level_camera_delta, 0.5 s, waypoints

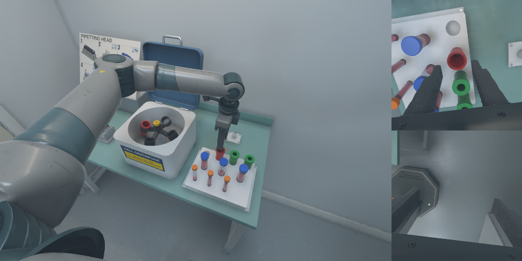R 535 210 104, 0 100 0, 94 0 -35, 128. L 109 544 472, -1 100 0, 38 1 93, 52. Base. Head 21 45. Camera 690, 0 71 70, 100 0 0

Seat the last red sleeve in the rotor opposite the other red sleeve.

R499500500500500500500 L499554500501500499500 B500500500
